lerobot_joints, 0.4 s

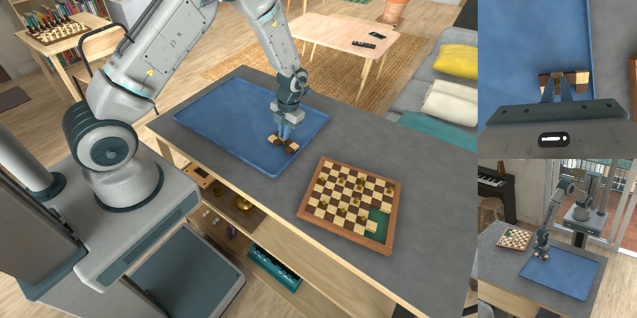R joints 14 47 -2 103 3 30 -8, 551 -141 33, 0 0 -100, -18 -98 0, 11. Torso joints 580. Base. Camera -40 -448 637, 50 44 -74, 64 -77 -3
{"j1.pos": 14.4, "j2.pos": 47.0, "j3.pos": -2.1, "j4.pos": 103.1, "j5.pos": 2.7, "j6.pos": 30.0, "j7.pos": -7.9, "grip.pos": 10, "t1.pos": 580.0, "forward.pos": 0.0, "left.pos": 0.0, "turn_left.pos": 0.0}

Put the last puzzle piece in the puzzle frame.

{"j1.pos": 14.8, "j2.pos": 42.3, "j3.pos": -2.5, "j4.pos": 103.9, "j5.pos": 2.7, "j6.pos": 33.9, "j7.pos": -7.7, "grip.pos": 0, "t1.pos": 580.0, "forward.pos": 0.0, "left.pos": 0.0, "turn_left.pos": 0.0}
